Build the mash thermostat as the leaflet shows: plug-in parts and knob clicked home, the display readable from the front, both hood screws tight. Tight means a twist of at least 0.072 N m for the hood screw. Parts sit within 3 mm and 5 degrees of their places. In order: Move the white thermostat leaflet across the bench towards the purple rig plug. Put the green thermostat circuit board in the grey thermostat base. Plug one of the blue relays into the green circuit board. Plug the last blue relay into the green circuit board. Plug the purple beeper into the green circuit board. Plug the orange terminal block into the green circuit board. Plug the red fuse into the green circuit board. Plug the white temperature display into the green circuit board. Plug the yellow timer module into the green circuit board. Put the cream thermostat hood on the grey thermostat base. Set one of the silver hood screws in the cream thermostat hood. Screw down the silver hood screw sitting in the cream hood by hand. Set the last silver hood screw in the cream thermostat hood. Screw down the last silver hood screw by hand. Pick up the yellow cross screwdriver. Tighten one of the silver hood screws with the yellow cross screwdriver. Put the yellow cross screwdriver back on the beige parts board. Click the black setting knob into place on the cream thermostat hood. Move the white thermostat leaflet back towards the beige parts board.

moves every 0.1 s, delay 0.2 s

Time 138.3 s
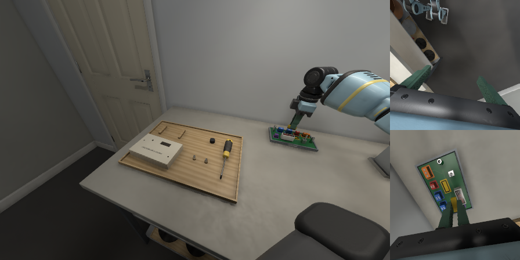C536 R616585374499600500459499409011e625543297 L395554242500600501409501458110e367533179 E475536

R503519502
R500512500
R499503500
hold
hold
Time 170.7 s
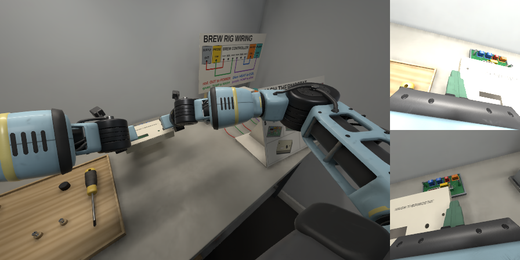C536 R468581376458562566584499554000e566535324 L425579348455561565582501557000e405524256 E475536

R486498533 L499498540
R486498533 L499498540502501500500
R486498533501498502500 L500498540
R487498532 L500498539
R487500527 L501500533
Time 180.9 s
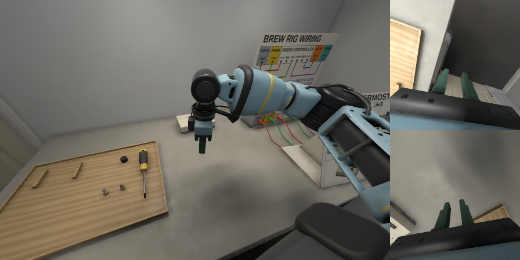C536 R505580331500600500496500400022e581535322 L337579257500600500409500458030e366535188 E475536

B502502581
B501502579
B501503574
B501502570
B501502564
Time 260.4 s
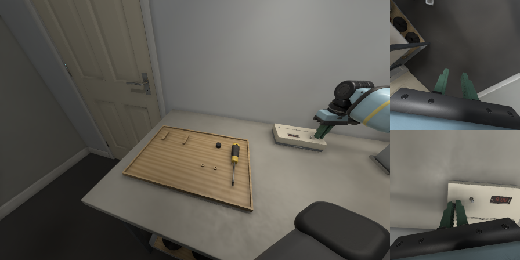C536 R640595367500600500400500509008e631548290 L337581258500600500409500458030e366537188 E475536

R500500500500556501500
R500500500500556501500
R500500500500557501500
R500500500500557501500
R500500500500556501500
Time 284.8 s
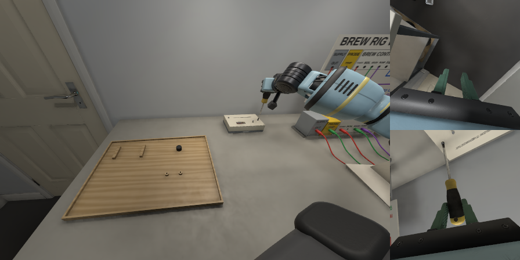C536 R585552405517549585402500519032e623542299 L337581258500600500409500458030e365537188 E475536

R475491490487498501500
R464502486481497501500
R459509483478496501500e473486520
R458511482478496501500
R458513481478497501500
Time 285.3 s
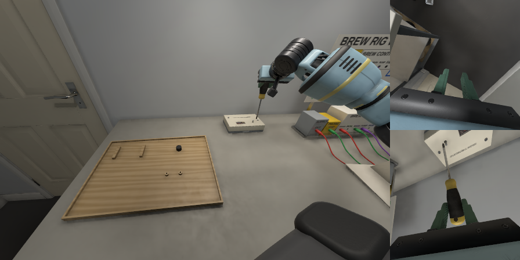C536 R575546400514565575401503516032e616538305 L337581258500600500409500457030e365537188 E475536

R457516480478497501500
R456519478478496501500
R456520477478496502500
R456522476478496502500e467499514
R456524474478496501500e465499513
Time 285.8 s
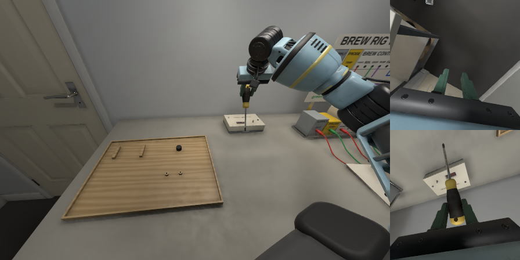C536 R550555388509591540400506507032e596533317 L337580258500600500409500458030e366537188 E475536

R455526472478496501500e465504512
R455529470478497501500e465503510 Le500501501
R454528467478497501500e467499508
R454529465478496501500e466502506
R454530463478496502500e466505505
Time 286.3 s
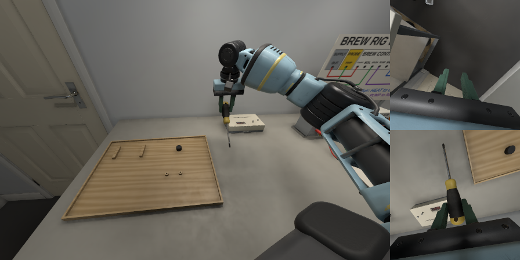C536 R526570373505600500400505498032e578534323 L337581258500600500409500458030e366537188 E475536

R455531462478497502500e465511504
R461530466481497501500
R469531471484497501500
R482531482490499501500
R492529492
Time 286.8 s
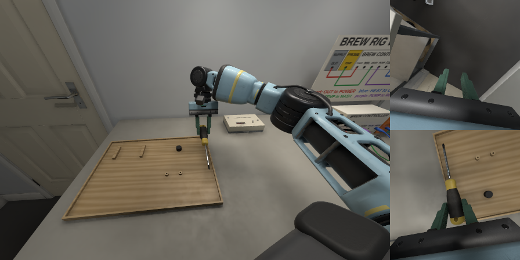C536 R505585355505594466400502491032e563539325 L337581258500600500409500458030e366537188 E475536

R498524498500500500500
R500519500
R500514501
R500510500
R500505500
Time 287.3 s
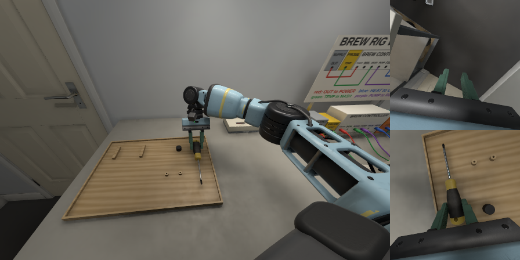C536 R500600350505591458401500489032e559548325 L337581258500600500409500458030e366537188 E475536

hold
hold
R500500500500500500515
R500500500500500500514
hold
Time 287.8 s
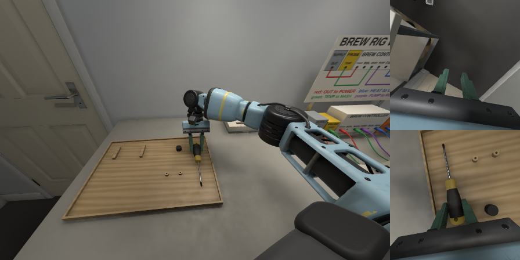C536 R500601350505591458401500489032e559549325 L337581258500600500409500458030e366537188 E475536

hold
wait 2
R500490500
R500480500500500500503e500487501
R496473500501500500500
R492474501504500500495
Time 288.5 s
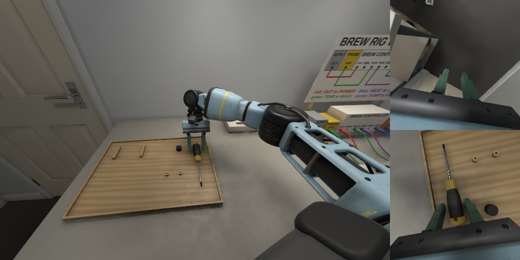C536 R500600350505591458401500489046e559548325 L337581258500600500409500458030e365537188 E475536

R483482504516500502500
R476492507527501502500
R471498509532502503500
R469500510533501503500
R471503509530501503500e496490499
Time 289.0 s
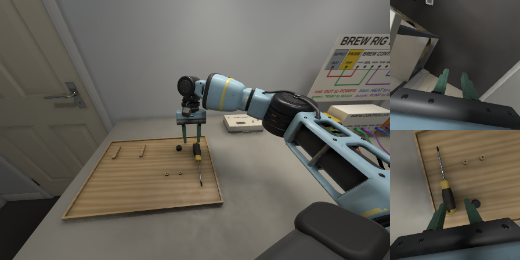C536 R492589352502599485400501490043e560539325 L337581258500600500409500458030e365537188 E475536

R476506507524501502500e493493499
R486510504514501502500e494499500
R495512501505500501500
R500507500
R501504500
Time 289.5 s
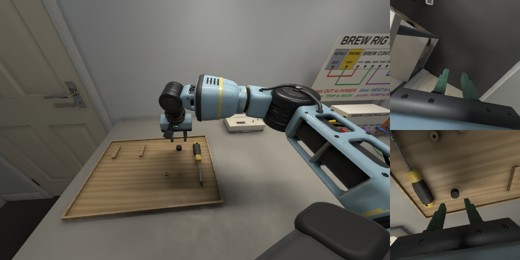C536 R481591355498597525400500492043e558536324 L337580258500600500409500458030e366537188 E475536

hold
hold
hold
R500510501500500500492
R499520501
R500522500
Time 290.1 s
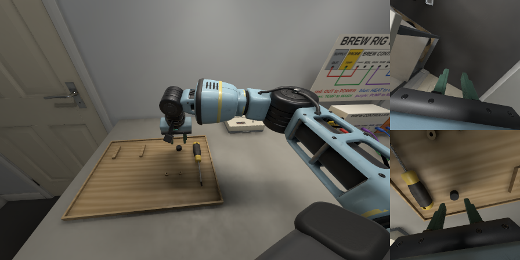C536 R480594355498597526400500492041e558538325 L337580258500600500409500458030e366537188 E475536

R500517500
R500509500
R500503500
hold
R500500500500500499464
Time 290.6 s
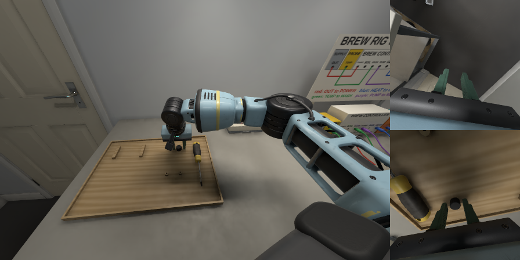C536 R480602356498597526400500492035e557542325 L337580258500600500409500458030e366537188 E475536

hold
R500500500500500500500
hold
hold
hold
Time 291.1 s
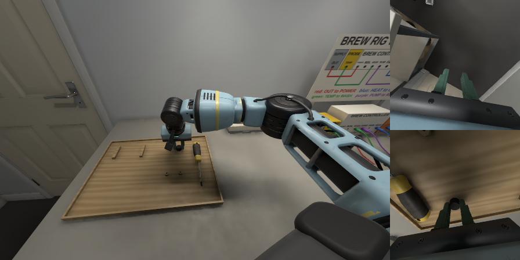C536 R480602356498597526400500492022e557541325 L337580258500600500409500458030e366537188 E475536

R500487500
R500473500
R501463500e502479498
R505462502
R516468508
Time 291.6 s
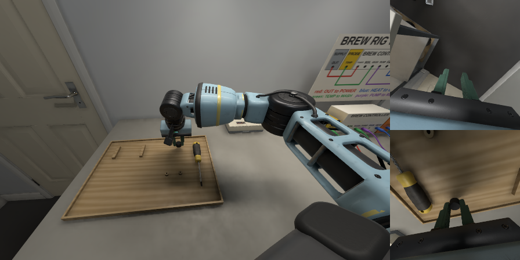C536 R480595356498597526400500492022e558539325 L337581258500600500409500458030e366537188 E475536

R531480514
R546489522
R556496527e546501497
R561500529e547503494
R561500529e544504492
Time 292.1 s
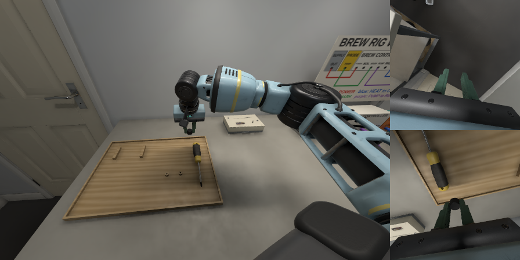C536 R499583365498597526400500492022e573534324 L337581258500600500409500458030e365538188 E475536

R560500529500500500500e540504491
R560501529e536504490
R560501529e532504490
R561500529e528504489
R560499529e523504490
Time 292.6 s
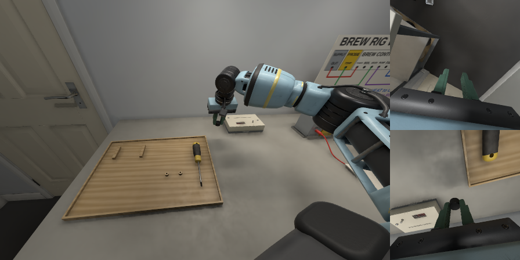C536 R531583381498597526400500492022e593536319 L337581258500600500409500458030e365537188 E475536

R560500529e519504491
R560500529e514502493
R559500528501500500500e509502495
R553501525e504502499
R544505521e499503501
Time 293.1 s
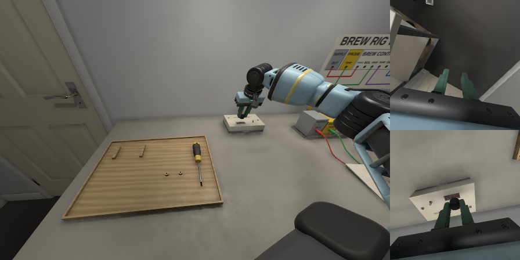C536 R564583397498597525400500491022e602537315 L337581258500600500409500458030e366537188 E475536

R526509513
R509513505
R500509501
R499504500
hold
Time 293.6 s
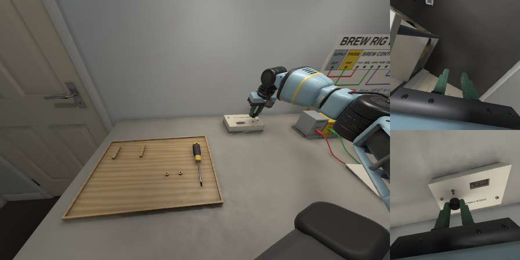C536 R576587403498597526400500491022e602539315 L337581258500600500409500458030e366537188 E475536

R500500500
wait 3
R500501494
R500503489500500501500
R500506490
R500509495
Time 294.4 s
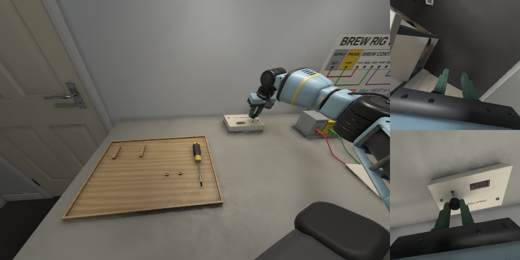C536 R576588401498597526400500492022e605540313 L337581258500600500409500458030e366537188 E475536

R499510499
R500509500
R500508500
R500506500
R499505500
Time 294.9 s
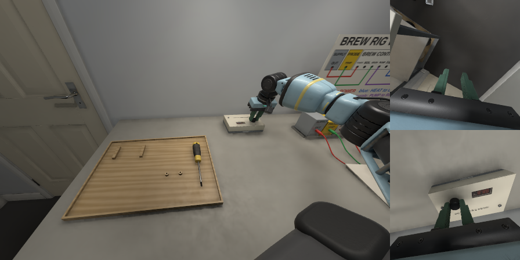C536 R576592399497597526400500492022e606541313 L337581258500600500409500458030e366537188 E475536

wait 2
R499503500
R499500500
R499498500
R499496500
hold
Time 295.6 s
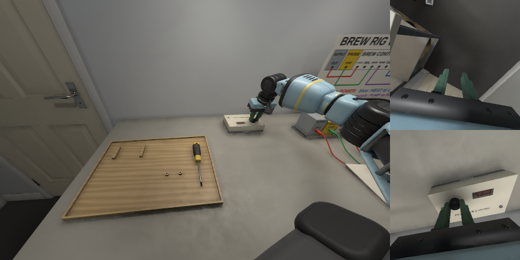C536 R576592399498597526400500492022e606541313 L337581258500600500409500458030e365537188 E475536

hold
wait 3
R499501499
R499503499500500501515
R499503500500500501512
R501502500
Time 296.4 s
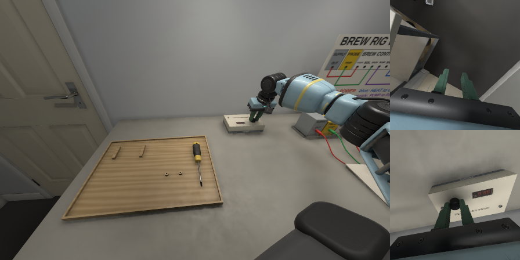C536 R576592399498597526400500492032e606542313 L337581258500600500409500458030e365537188 E475536

hold
hold
R500501500
hold
hold
hold
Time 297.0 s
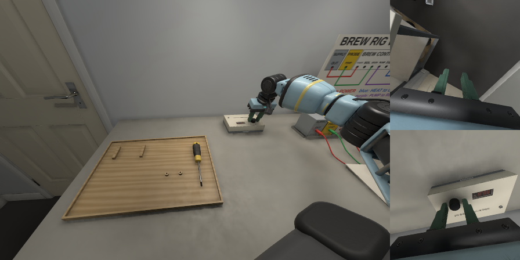C536 R576593399497597526400499492034e607542313 L337581258500600500409500458030e366537188 E475536

R500497500 L500498500
R500490500e499500500 L500491500e499502501
R500482500501500500500e498500500 L500483501501500500500e500503503
R500475501e496496500 L501477501e501497503
R500470501e494490500 L501472500e502490504
R500472500e494487500 L500472501e502487504
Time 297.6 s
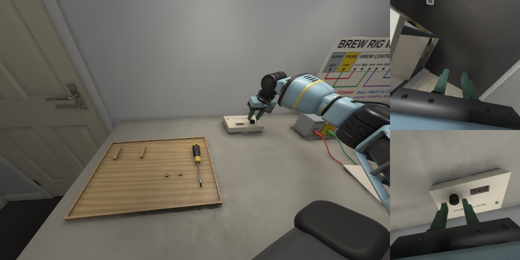C536 R575591400497596527400499492034e606546314 L336579259500600501410500457030e365542190 E475536

R500480500e495488499 L500479501e502487503
R500482500500500500500e495489499 L500482500500500500500e502488502
R500479501501500500500e495487499 L500480500e503487502
R500480500e495486498 L500481500e503487502
R500482500e493486498 L500482500e503487502
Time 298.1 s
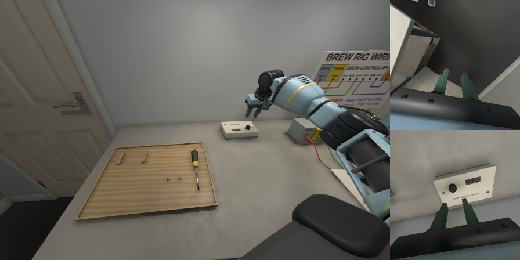C536 R573589405497596527400499492034e600551318 L334578263500600501409500457030e364547196 E475536

R500483500e492486498 L501483500e504488503
R500484500e490486498 L500484500e505488503
R500489500499500499500e488487498 L500489500e506489504
R500498500e487493498 L500497501499500500500e506495505
R500505500499500499500e491502499 L500503501e504503505
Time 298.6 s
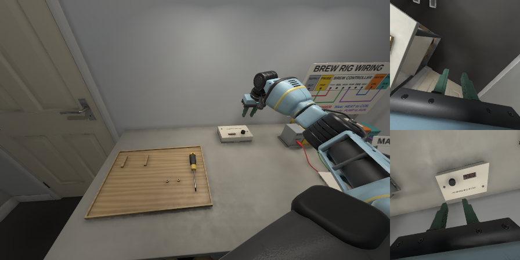C536 R571592410497596527400499492034e595556323 L331581269500600501409500457030e363553203 E475536

L500503500
hold
L500496500
L500498500500500500500
R499496494497504501516
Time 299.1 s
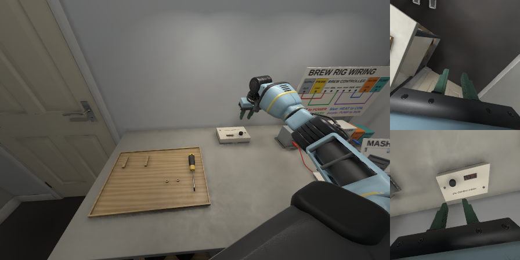C536 R570597412498597526400500492034e590559325 L330585271500600500410500457030e364556207 E475536

R496490484492510502500
R494482473487517503500
R492477464482522504500
R490474459480525505500
R489474459479526505500e501486500
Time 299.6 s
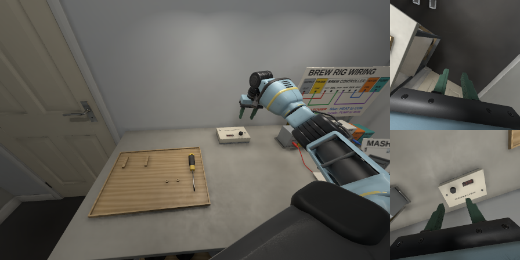C536 R568590402498600509401496515050e589557325 L330585271500600500410500457030e364556208 E475536

R489475460480526505500e510476498
R490476464481523505500e515469495
R491477465482522505500e517470493
R490476463481524505500e518474492
R489473461479526506500e520477489
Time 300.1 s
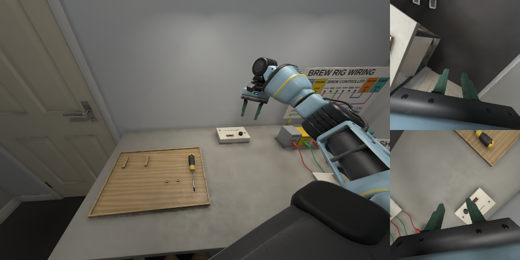C536 R562578382487597478418502557050e594545324 L330586271500600500410500457030e364556208 E475536

R488472460478527506500e522484486
R487471461479526506500e522492487
R487471462479526506500e524499485
R487471462479526506500
R487471463478526506500
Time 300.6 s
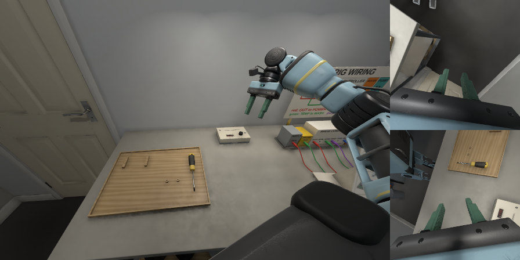C536 R556563362463582457452523585050e606538316 L330585271500600500410500457030e364556208 E475536

R488472466480525505500
R491478473484520504500
R494485482489513504500
R496492492
R498497498498502501500
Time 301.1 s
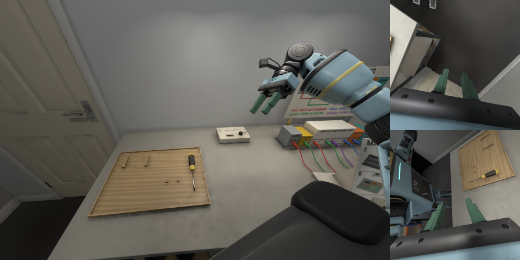C536 R551551346440565454484547587050e619541307 L330585271500600500410500457030e364556208 E475536

hold
hold
hold
B499498500
B499496499
B498493498
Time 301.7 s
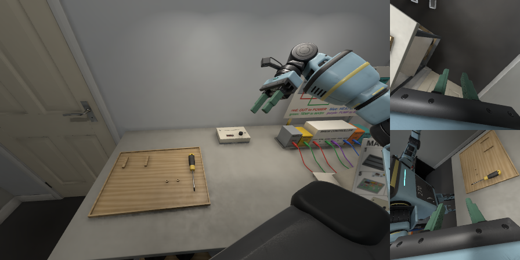C536 R550550345439564454485548586050e620541306 L330585271500600500410500457030e364556207 E475536

B497490497
B496487496
B495484496
B494481495
B493478494
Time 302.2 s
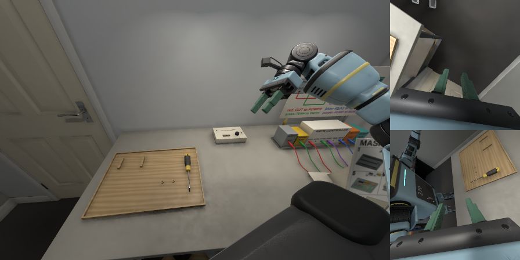C536 R550550345439564454485548586050e618541306 L330585271500600500410500457030e363556207 E475536

B492476493
B491474493
B491472492
B490470491
B490468491
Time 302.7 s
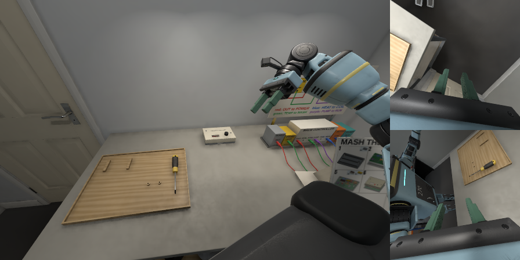C536 R550550345439564454485548586050e617541306 L330585271500600500410500457030e362556207 E475536

B489466491
B488464490
B488463489
B488463489
B487461489
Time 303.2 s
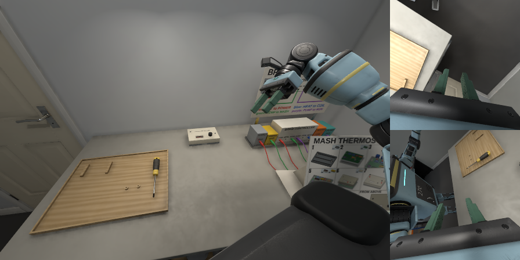C536 R550550345439564454485548586050e619541306 L330585271500600500410500457030e364556208 E475536

B487461489
B487460489
B487460488
B487460489
B487460489
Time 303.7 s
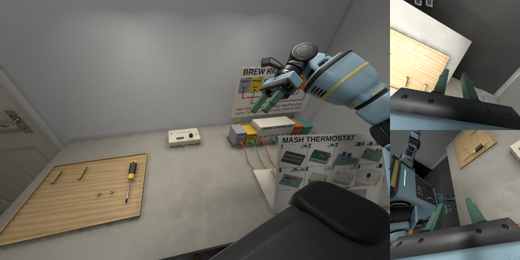C536 R550550345439564454485548586050e619541306 L330585271500600500410500457030e364556207 E475536

B487460489
B487461489
B488462489
B488464489
B489465490
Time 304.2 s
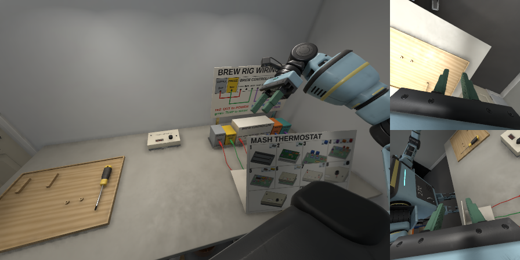C536 R550550345438564454485548586050e617541306 L330585271500600500410500457030e362556207 E475536

B489466491
B489468491
B490470491
B491472492
B492474493
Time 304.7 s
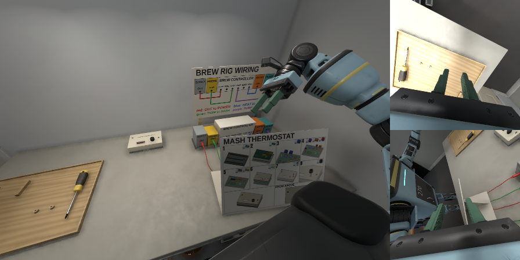C536 R550550345438564454485548586050e617541306 L330585271500600500410500457030e362556207 E475536

B492476493
B493479494
B494481495
B495484496
B496487496
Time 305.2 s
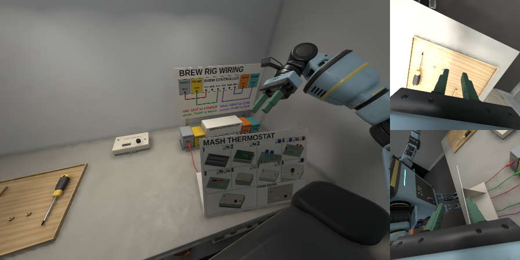C536 R550550345438564454485548586050e619541306 L330585271500600500410500457030e364556208 E475536

B497490497
B498493498
B499496499
hold
hold
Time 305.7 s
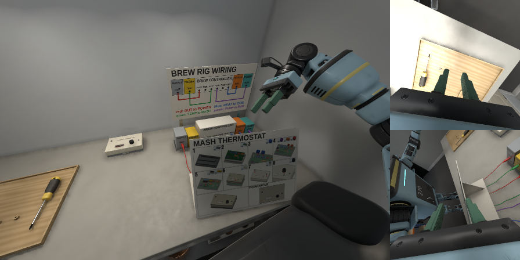C536 R550550345438564454485548586050e619541306 L330585271500600500410500457030e363556207 E475536

R499510500
R500522500
R501531500
R500533500
R498529498
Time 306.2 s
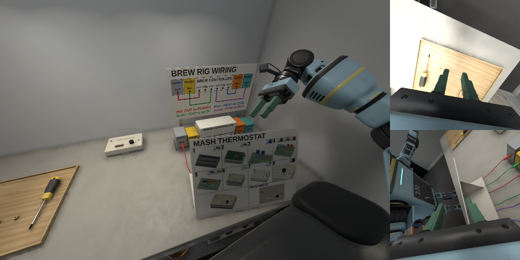C536 R550556345439564454485548586050e620542305 L330585271500600500410500457030e364556207 E475536

R494523496
R491518493500500499500
R489515492
R488514491
R488513491
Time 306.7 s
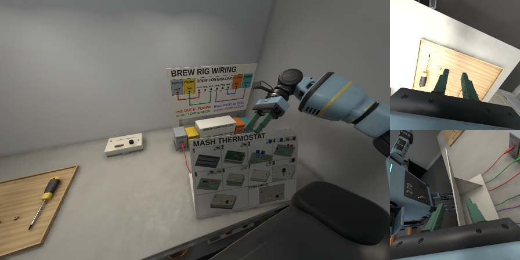C536 R547570343439564453485549586050e622545303 L330585271500600500410500457030e364556207 E475536

R490511493
R492507495
R496504497
hold
hold
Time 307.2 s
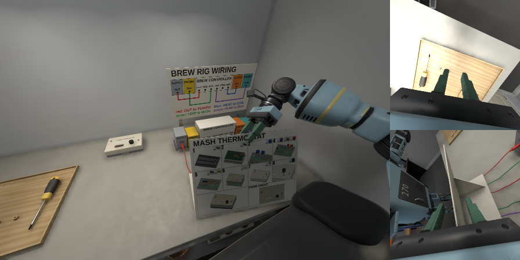C536 R542575339439564454485548586050e623547303 L330585271500600500410500457030e364556207 E475536

R500500500500500500460
R500500500500500500460
R500500500500500500460
R500500500500500500467
hold
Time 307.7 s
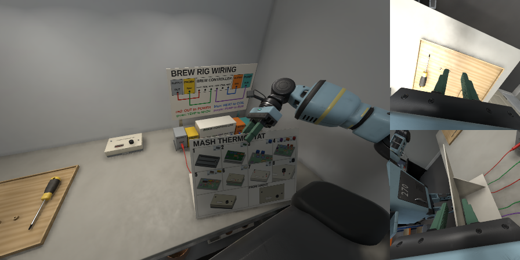C536 R542575339439564454485548586019e623547303 L330585271500600500410500457030e364556207 E475536

hold
R500499499499500500500
hold
hold
hold
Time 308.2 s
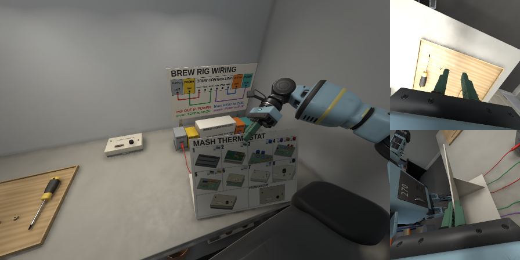C536 R542575339439564454485548586003e623547302 L330585271500600500410500457030e364556207 E475536

hold
hold
R499499500
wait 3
R500493500
R500487500
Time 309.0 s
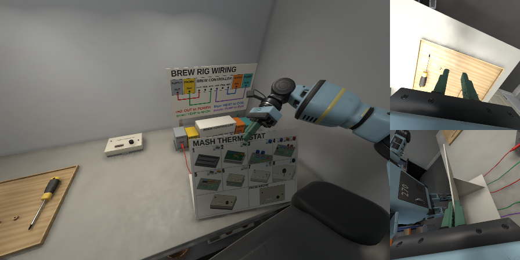C536 R542575339439564454485548586002e623547303 L330585271500600500410500457030e364556207 E475536

R498483500
R495482499
R484486496
R472493493499499500500
R461497491499498500500e485495515
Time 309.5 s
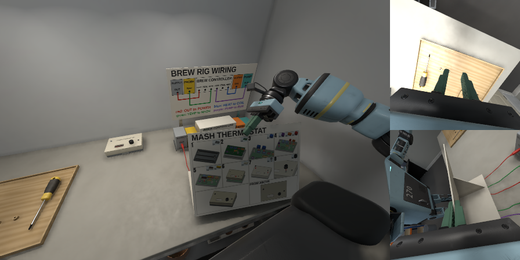C536 R539568338439564454485548586002e621545304 L330585271500600500410500457030e364556207 E475536

R456499490500497500500
R454499490500498500500
R453500489499498500500
R454500490499498500500
R453500490500498500500
